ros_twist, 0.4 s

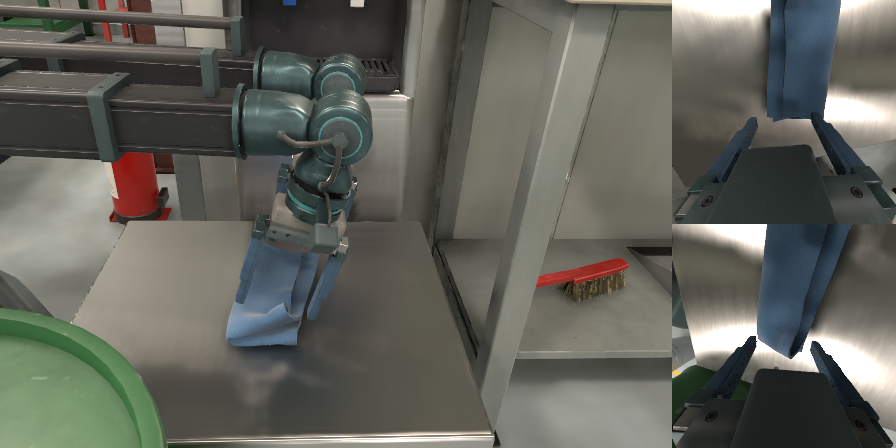R 391 -584 488, -21 21 -96, 67 -68 -29, 80. L 523 -497 482, -14 14 -98, -70 69 19, 80. Camera 56 -971 909, 64 57 -52, 68 -74 3

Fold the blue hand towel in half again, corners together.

right_twist: {linear: {x: 0.015, y: -0.015, z: 0.000}, angular: {x: 0.00, y: 0.00, z: 0.00}}
right_gripper: {position: 0.080}
left_twist: {linear: {x: 0.013, y: -0.013, z: -0.001}, angular: {x: -0.04, y: -0.06, z: 0.00}}
left_gripper: {position: 0.080}
